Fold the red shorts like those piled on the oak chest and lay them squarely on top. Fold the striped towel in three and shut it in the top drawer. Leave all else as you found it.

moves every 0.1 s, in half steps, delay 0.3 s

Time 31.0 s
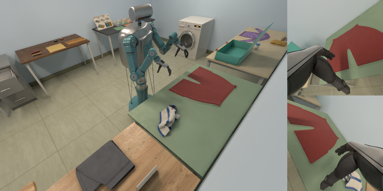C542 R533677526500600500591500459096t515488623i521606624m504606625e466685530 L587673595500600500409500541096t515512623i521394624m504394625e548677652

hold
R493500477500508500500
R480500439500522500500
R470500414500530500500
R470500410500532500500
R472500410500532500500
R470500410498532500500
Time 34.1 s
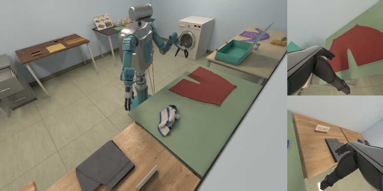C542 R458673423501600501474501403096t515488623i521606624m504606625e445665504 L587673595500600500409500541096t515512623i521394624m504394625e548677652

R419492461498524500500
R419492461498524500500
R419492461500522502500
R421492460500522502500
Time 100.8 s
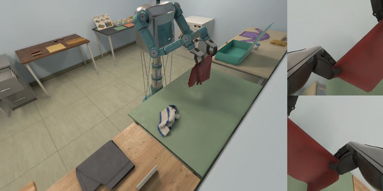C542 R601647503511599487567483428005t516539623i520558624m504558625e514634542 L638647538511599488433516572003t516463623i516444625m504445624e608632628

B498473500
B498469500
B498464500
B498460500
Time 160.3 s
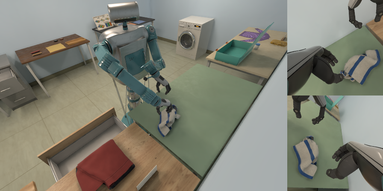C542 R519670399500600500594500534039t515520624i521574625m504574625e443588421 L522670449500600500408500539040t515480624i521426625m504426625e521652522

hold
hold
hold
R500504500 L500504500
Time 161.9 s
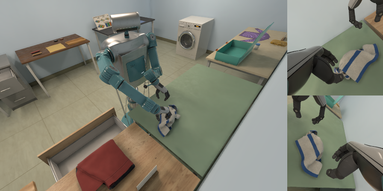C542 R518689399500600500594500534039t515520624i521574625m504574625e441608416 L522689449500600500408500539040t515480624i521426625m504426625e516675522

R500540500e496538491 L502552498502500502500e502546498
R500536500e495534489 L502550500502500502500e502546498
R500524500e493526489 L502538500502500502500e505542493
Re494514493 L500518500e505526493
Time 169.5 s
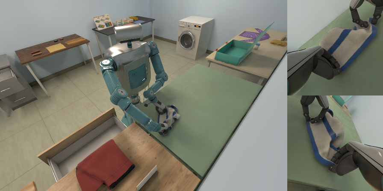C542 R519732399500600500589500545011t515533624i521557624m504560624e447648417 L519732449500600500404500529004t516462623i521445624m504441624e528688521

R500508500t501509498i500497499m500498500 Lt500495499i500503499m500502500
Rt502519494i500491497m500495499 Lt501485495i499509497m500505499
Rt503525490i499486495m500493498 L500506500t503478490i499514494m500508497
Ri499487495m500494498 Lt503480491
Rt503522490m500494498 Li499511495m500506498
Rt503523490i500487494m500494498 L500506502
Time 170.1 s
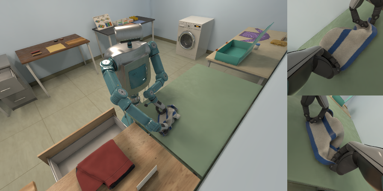C542 R519732399500600500589500545003t515538623i521555623m504557623e447648417 L519732449500600500404500529000t516456621i520449623m504445623e528688521

Rm500493498 Lt503483492i500513494m501506498
Ri500486494 Lt504482492
Rt503524489 L500506500
Lm500506498
Rm501493497 Lt503482492
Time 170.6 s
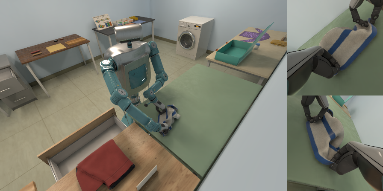C542 R519732399500600500589500545002t515539623i521554624m504557624e447648417 L519732449500600500404500529000t515455621i523450623m505447623e528688522

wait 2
Lt503482491m500507497
R496502501 L502502500i495513494
R496490501500504500500 L504488501500502500500e518488498
R496478501500506500500 L507476503500504500500e533478493
R498468500500506500500 L507468505500506500500i498514494e535474492
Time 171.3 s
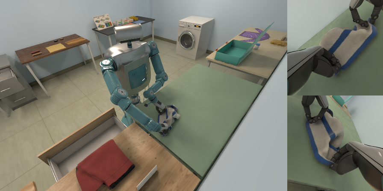C542 R519732399500600500589500545002t516539623i521554624m504557624e447648417 L519732449500600500404500530000t515453621i524450623m504447624e528688522

R498466502500508500500 L507466505500506498500e531478493
R497466503500514500500 L511466504499506496500e526484498
R495466505502518498500 L515468505499508496500t507483492m501507497e525488503
R493464506501520496500 L517466504499508496500i502516492
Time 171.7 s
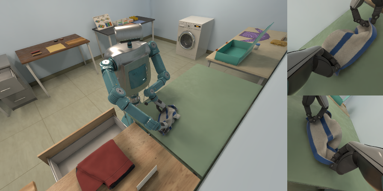C542 R518727399500600500591500541002t516539623i521554624m504557624e443641414 L520727449500600500406500533000t512451620i519450624m503448624e535683520

R493464506502520498500 L517466504499508494500
R495466505502520498500 L515466503499508494500
R495466505501520496500 L517466504499508494500
R495466505501520496500 L517466504497508495500i499513494
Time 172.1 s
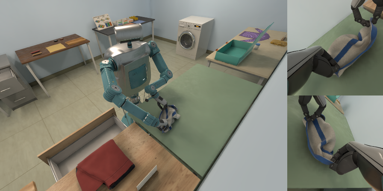C542 R517719400502600500596498528002t515539623i521554624m504557624e438632412 L524720450503600498408504538000t511451620i520451624m503448624e540681521

R497472503502516498500 L513472503497506497500
R498486502 L507486503
Rm500492497
hold
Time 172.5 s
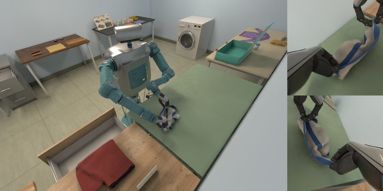C542 R516712402505600500599495514002t515539623i521554624m504557624e435623411 L527712451507600496410508543000t512451620i520452623m503448624e545679522

L500500500
R500500500i498486494
hold
hold
Ri501485494
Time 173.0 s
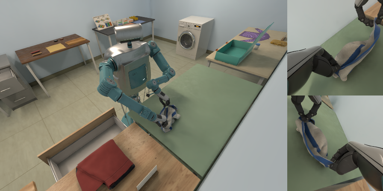C542 R516711402505600501599495512002t515539623i521554624m504557624e435622411 L528711451507600496410508544000t511451620i520453623m503448624e545679522

Rt505525489
hold
Ri500485493m501492497
Rt504526489
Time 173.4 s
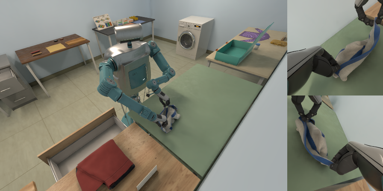C542 R516711402505600501599495512002t514538623i519554624m504556624e435622411 L528711451507600496410508544000t511451620i520453623m503448624e545679522

hold
Rm500491496
Ri498485493
Rt503526488
hold
Rm500490496
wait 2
R505498511499510488500 L511492502499506496500
R510494524499518478500t503527488 L524486505499510494500
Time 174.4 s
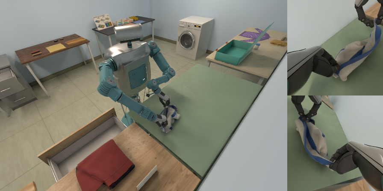C542 R516711402505600501599495512002t516538624i523553624m504557625e435622411 L528711451507600496410508544000t511451620i520453623m503448624e545679522

R507492523500518480500 L524486505499510496500m501508496
R504492516498516484500 L517488504499508496500
R499492513499514486500 L515490503497506497500
R497490513499512488500i496484493 L515490503498506498500
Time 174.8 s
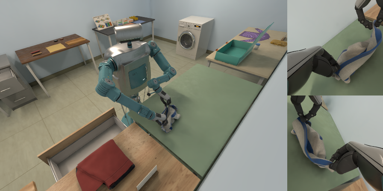C542 R518710405516599499599484503002t516539624i523553624m504557625e432622411 L531709452510599495413511548000t511451620i520453623m503448624e548677524

R498488511499512488500 L515490503500506498500
R496488509499514488500 L515492503500506498500
R494490510499514488500t505527488 L513492503499506496500
R492490512500514490500t505527488 L513490503497506497500
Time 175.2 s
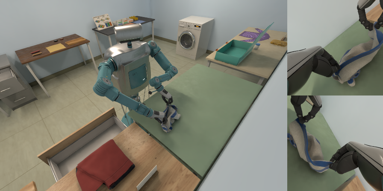C542 R518708408526597496596474493002t514539624i518554625m504556625e429620410 L535707452511599493416513552000t511451620i520453623m503448624e552676526

R490488510500514490500e481506496 L515490503498504498500t507483492e519488510
R490486508500516490500i503483492e472508496 L515490505498504498500
R487488507500516490500e477508497 L513492505500506498500
R490486508500516492500e483508498 L515492505500506498500
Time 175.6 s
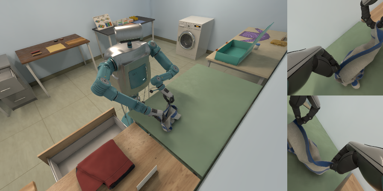C542 R517705410533594492593466483001t513539624i517554625m504556625e425620410 L538705453513599491418516555000t511451620i520453623m503448624e555675528

R499480515502520498500e498494500 L523484503497508497500i500513493
R506476517503524503500e517480504 L530476506497508497500
R509472521503526505500e528476506 L532470507497510497500
R509474521504526507500e528480506 L532474507497510497500
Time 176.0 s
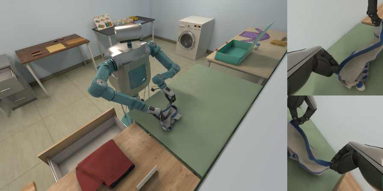C542 R515702412536592488588462471001t513539624i518554625m504556626e422621410 L542702454515598490421518559000t511451621i520453623m503448624e559673531

R510472518504526507500e524484505 L534474505497510497500
R511468520504526507500e528488506 L534470505497508497500t507483491
R507474523504526507500e532496507 L532472507497508497500
R511472522504526507500e532496507 L534470505497510497500
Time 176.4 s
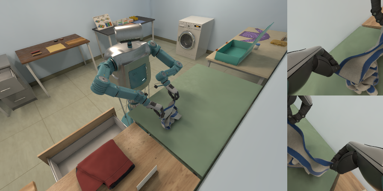C542 R517695415530594484582466453001t513539624i519554625m504556626e427617411 L549696455516598486426521564000t511451621i520453623m503448624e564668537

R511470520504528507500m500490495 L534470505497510497500
R507474521504526507500 L530476506497508497500
R505484513503516503500 L519486504498506498500
hold
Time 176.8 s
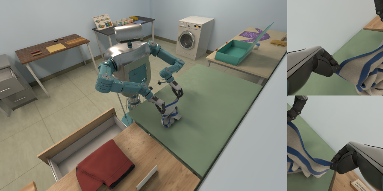C542 R518690420521596482572473437001t512539624i519554624m504556626e434615412 L556690456518597483432525569000t512451621i520453623m503447624e569664542

hold
hold
hold
hold
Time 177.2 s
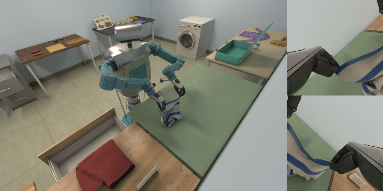C542 R519688422518597482568475431001t512539624i519553624m503556626e438613414 L558688456518597481434526570000t512452621i520454623m503447624e571663544

R500496500 L500496500
R500488498e488512494 L500490500e492502500
R500480498e482518492 L500482500e486502501
R498476500e483512496 L498476500e484494504
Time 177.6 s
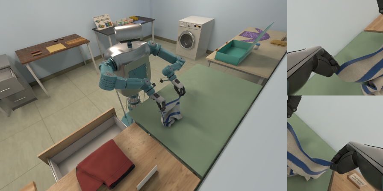C542 R519687422518597482568474431001t512539624i519553624m503556626e437613414 L559688456518597481433526570000t512452621i520454623m503447624e571663544

R498470502e485502499 L498470500e484484504
R500462500e486492501 L500462500500500498500e484476504
R500456500e486488501 L500456500e484472504
R500452500e486486503 L500450500e486468501
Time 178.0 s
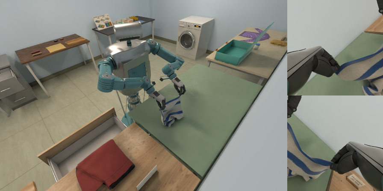C542 R519682422518597482568474431001t512539624i519553624m503556626e434615413 L558682456518597481433526570000t512452621i520454623m503447624e568662545

R500452500498500498500e486482503 L500452500e486468501
R500454500e489478505 L500454500e488466503
R500458500500500500500e491476504 L500458500e488466503
R500460500e493476504 L500460500e489466505
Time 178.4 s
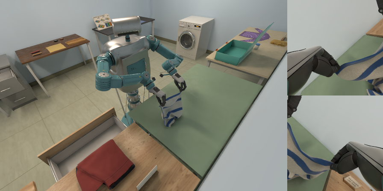C542 R519672422518596481568474432001t512539624i519553624m503556626e431612413 L558672456519596481434526570000t512452621i520454623m503447624e565655545

R500460500e493474506 L500460500e489464505
R500456500e493472506 L500456500e490462502
R500458500e493472506 L500458500e490464502
R500460500e493474504 L500458500e490464502
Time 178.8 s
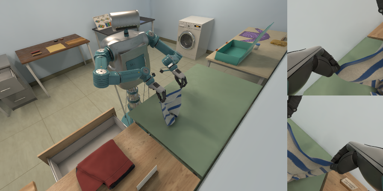C542 R519662422518597481568474432001t512539624i519553624m503556626e429606414 L558663456519596481434527570000t512452621i520454623m503447624e562647546

R500460500e495472505 L500460500e490464502
R500456500e495472505 L500458500e492464502
R500458500e495472503 L500458500e492464502
R500460498e495472505 L500460500e492464502
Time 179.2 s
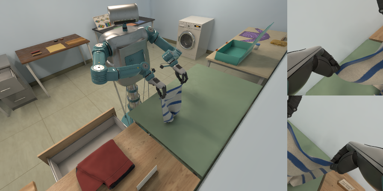C542 R519653422518597481568474432001t512539624i519553624m503556626e428600415 L558654456519596481434526570000t512452621i520454623m503447624e560639546

R500462500e495472505 L500462500e492464502
R500462500e497472505 L500462500e492464502
R500458500e497472505 L500458500e492464500
R500458500e497472503 L500458500e492464500
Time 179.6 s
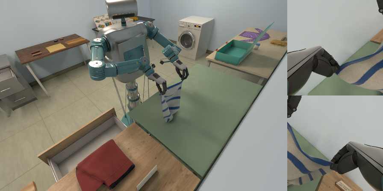C542 R519644422518597481568474432001t512539624i519553624m503556626e427594416 L558645456519596481434526570000t512452621i520454623m503447624e558632546

R500460500e497472503 L500460500e492464500
R500462500e497472505 L500462500e492464502
R500458500e497470505 L500458500e492462500
R500456500e497468503 L500456500e494462499
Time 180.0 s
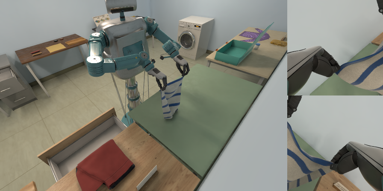C542 R519636422518597481568474432001t512539624i519553624m503556626e426588417 L558636456519596481434526570000t512452621i520454623m503447624e557624546

R500458500e498470502 L500458500e494464499
R500462500e499474504 L500462500e494466499
R500460500e499474504 L500462500e494466499
R500462500e499474504 L500462500e492466500
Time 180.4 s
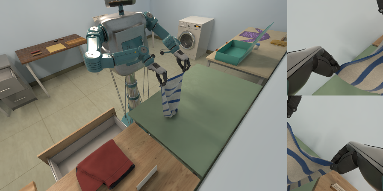C542 R519627422518597481568474432001t512539624i519553624m503556625e426582418 L558627456519596481434526570000t512452621i520454623m503447624e555616547

R500460500e499472504 L500458500e492464500
R500458500e499470504 L500456500e494462499
R500458500e499472504 L500460500e494464499
R500460500e499474504 L500462500e492466500
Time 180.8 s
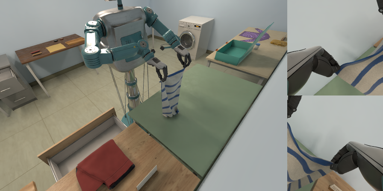C542 R519618422518597481568474432001t512539624i519553624m503556625e425576418 L558618456519596481434526570000t512452621i520454623m503447624e554608547

R500456500e499474504 L500458500e491466498
R500456500e499476504 L500456500e491466498
R500460500e499478504 L500458500e491466498
R500462500e499480506 L500462500e489468498
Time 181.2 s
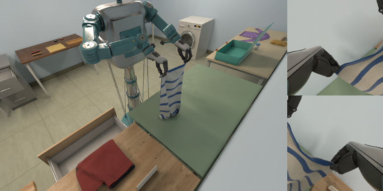C542 R519609422518597481568474432001t512539624i519553624m503556625e425570419 L559610456519596481434527570000t512452621i520454623m503447624e552601546

R500466500e499482506 L500466500e488470501
R500472500e500484508 L500472500e488472503
R500478500e500494508 L500478500e488482501
R500486500e500506508 L500486500e489494498
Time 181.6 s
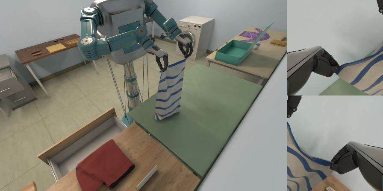C542 R519601422518597481568474432001t512539624i519553624m503556625e424565421 L558601456519596481434526570000t512452621i520454623m503447624e550594546

R500494500e501512506 Le491502496
Re501508504
hold
hold
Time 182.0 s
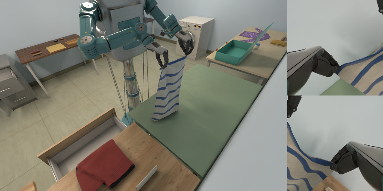C542 R519598422518597481568474432001t512539624i519553624m503556625e424566422 L559598456519596481434526570000t512452621i520454623m503447624e548592546

hold
hold
hold
L500498500500500502500
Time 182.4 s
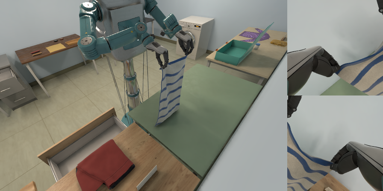C542 R519598422518597481568474432001t512539624i519553624m503556625e424566422 L559598456519596481434527570000t512452621i520454623m503447624e547592546

hold
hold
hold
hold
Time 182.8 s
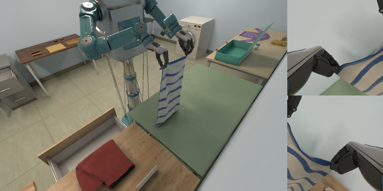C542 R519598422518596481568474432001t512539624i519553624m503556625e424566422 L559598456518597481433526570000t512452621i520454623m503447624e547592546

hold
hold
hold
hold
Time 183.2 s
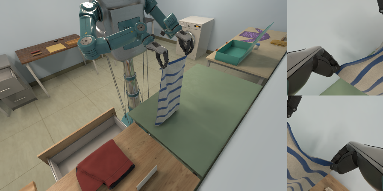C542 R519598422518596481568474432001t512539624i519553624m503556625e424566422 L559598456518597481433526570000t512452621i520454623m503447624e547592546

hold
hold
hold
hold
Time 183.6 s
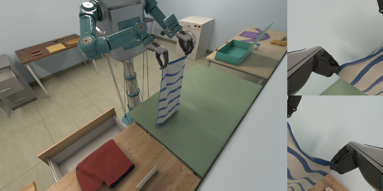C542 R519598422518596481568474432001t512539624i519553624m503556625e424566422 L559598456518597481433526570000t512452621i520454623m503447624e547592546

hold
hold
hold
hold
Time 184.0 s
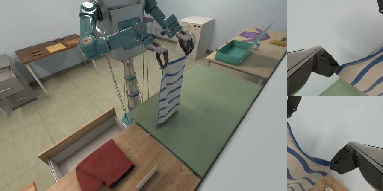C542 R519598422518596481568474432001t512539624i519553624m503556625e424566422 L559598456518597481433526570000t512452621i520454623m503447624e547592546

hold
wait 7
R506486488498502498500 L509482494498500498500
R512474479497504497500 L519466485495500495500
R517468474495504495500 L525458482495500495500
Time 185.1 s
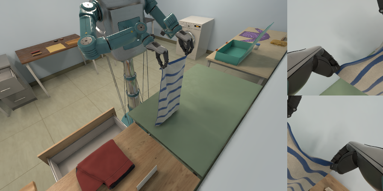C542 R519598422518596481568474432001t512539624i519553624m503556625e424566422 L559598456518597481433526570000t512452621i520454623m503447624e547592546

R516468472495504495500 L523458483495498495500
R517468474495506495500 L523458483493498495500
R517472474495506495500 L523462483493500495500
R522482470494502493500 L528476477495500495500
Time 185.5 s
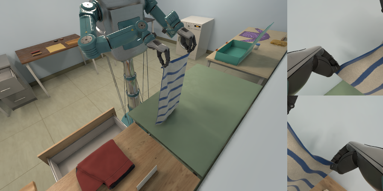C542 R521592417520595478566470431001t512539624i519553624m503556625e426564422 L563591453521595479434530569000t512452621i520454623m503447624e549588543

R529494467495500495500 L530492469495500495500
R533502464495500495500 L533500464495500495500
R533502464495500495500 L533500464495500495500
R531502464495500495500 L533500464495500495500
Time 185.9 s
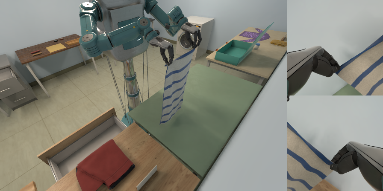C542 R526588411523594474563465430001t512539624i519553624m503556626e429563422 L568585448524594474435535567000t512452621i520454623m503447624e550584539

R531500464494500493500e519494504 L531500464494500493500
R531500464492500494500 L531500464494500493500
R531498464493500495500 L531500466495500495500
R531500464495500495500 L531502466493500495500
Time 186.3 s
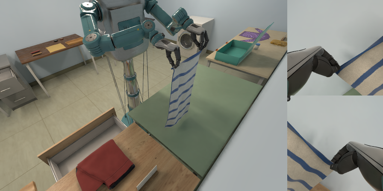C542 R533588403526592471561461432001t512539624i519553624m503556626e433562423 L575585440527592471436539566000t512452621i520454623m503447624e550582536

R533500464494500493500 L531500466493500495500
R531500464495500495500 L531500466495500495500
R531500464495500495500 L533498466494500493500
R533500464494500493500 L533500464494500493500
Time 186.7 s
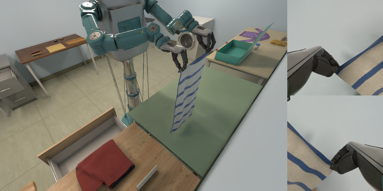C542 R540588395530590467560456433001t512539624i519554624m503557626e438562425 L582585432531590468437545564000t511452621i520454623m503447624e549579531

R533502466494500493500 L533502464495500495500
R533500466495500495500 L533500464495502495500
R530500469495500495500 L532498468495500495500
R516500482 L518500480495500497500
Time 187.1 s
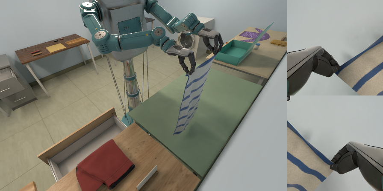C542 R547588387533587464558451435001t512539623i519554624m503557626e445562428 L589585424534587465439549562000t511452621i520454623m503447624e547574526

R505500495498500498500
L500498500
R498500500
hold
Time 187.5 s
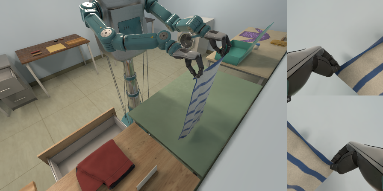C542 R552588381535585461557448436001t512539623i519554624m503557626e449561430 L595585419536585462441552561000t511451621i520454623m503447624e546570522

hold
hold
hold
hold
